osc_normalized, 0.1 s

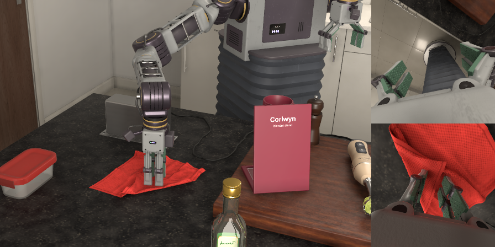R 576 -691 21, 0 -1 -100, -88 47 -1, 36. L 429 -6 270, 0 0 -100, 0 -100 0, 112. Camera 1790 -1124 761, -84 36 -41, 39 92 2

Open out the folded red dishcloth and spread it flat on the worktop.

[0.002, -0.002, -0.001, 0.000, 0.000, 0.000, 0.36, 0.003, -0.003, -0.001, 0.000, 0.000, 0.000, -1.00]
